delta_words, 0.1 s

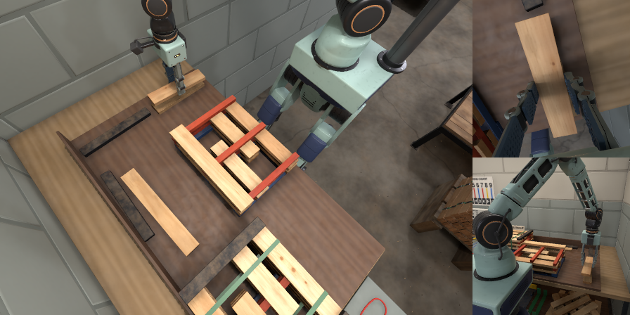R -147 634 553, 1 100 0, -63 1 78, 44. Base. Camera 1535, 8 91 42, 100 -8 0

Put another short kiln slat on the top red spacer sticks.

R right 13 up 30 near 17 cw 9 close 9 B500500500
